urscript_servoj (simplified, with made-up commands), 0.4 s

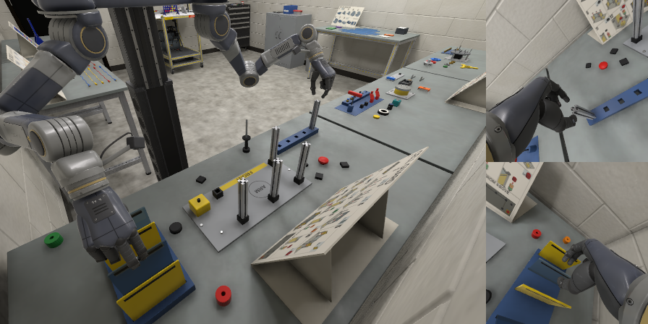R joints 65 61 -79 92 47 -66 22, 553 -319 158, -1 0 -100, 100 0 -1, 34, tips 15 22 124, 23 71 126, 6 71 125, -10 40 66, -21 40 59. L joints 94 44 -44 92 57 -92 -32, 365 541 195, 0 0 -100, -100 -1 0, 19, tips 15 -22 124, 16 -68 125, 6 -43 74, -10 -40 65, -21 -39 59. Torso joints 631. Base. Camera 875 -306 568, -60 50 -63, 64 77 0
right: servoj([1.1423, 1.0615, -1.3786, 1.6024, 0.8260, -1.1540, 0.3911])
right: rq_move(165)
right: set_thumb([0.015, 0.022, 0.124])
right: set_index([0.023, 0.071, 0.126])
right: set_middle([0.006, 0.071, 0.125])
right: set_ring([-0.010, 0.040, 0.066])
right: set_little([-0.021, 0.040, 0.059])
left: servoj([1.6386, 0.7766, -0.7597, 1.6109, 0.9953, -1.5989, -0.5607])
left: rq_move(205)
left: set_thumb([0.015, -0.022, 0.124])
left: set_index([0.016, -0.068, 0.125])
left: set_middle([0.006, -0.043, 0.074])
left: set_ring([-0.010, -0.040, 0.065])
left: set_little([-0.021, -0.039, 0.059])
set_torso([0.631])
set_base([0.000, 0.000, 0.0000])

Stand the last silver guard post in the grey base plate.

right: servoj([1.1420, 1.0625, -1.3779, 1.6027, 0.8269, -1.1548, 0.3913])
right: rq_move(164)
right: set_index([0.023, 0.072, 0.126])
left: servoj([1.6381, 0.7771, -0.7594, 1.6111, 0.9943, -1.5994, -0.5607])
left: rq_move(194)
left: set_thumb([0.015, -0.020, 0.125])
left: set_index([0.015, -0.074, 0.126])
left: set_middle([0.006, -0.043, 0.075])
left: set_ring([-0.010, -0.040, 0.066])
left: set_little([-0.021, -0.039, 0.060])
